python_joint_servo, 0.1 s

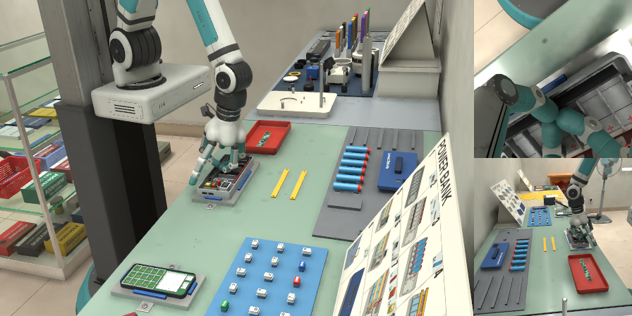R joints 15 21 132 -7 39 -18, 371 -101 788, -23 -2 -97, 96 17 -23, 2, tips 0 -7 132, 101 -33 138, 7 7 134, -6 7 133, -102 -33 138. Torso joints 597. Base. Camera 972 -1015 1343, -46 77 -44, 87 48 -7
arm.servo_j([0.255, 0.373, 2.311, -0.126, 0.675, -0.323])
arm.gripper.move(0.002)
arm.move_thumb(0.000, -0.007, 0.132)
arm.move_index(0.101, -0.033, 0.138)
arm.move_middle(0.007, 0.007, 0.134)
arm.move_ring(-0.006, 0.007, 0.133)
arm.move_little(-0.102, -0.033, 0.138)
torso.move(0.597)
base.move(0.000, 0.000, 0.000)

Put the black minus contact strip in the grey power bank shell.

arm.servo_j([0.255, 0.367, 2.312, -0.126, 0.680, -0.324])
arm.gripper.move(0.000)
arm.move_thumb(0.000, -0.005, 0.131)
arm.move_middle(0.004, 0.005, 0.131)
arm.move_ring(-0.003, 0.005, 0.131)
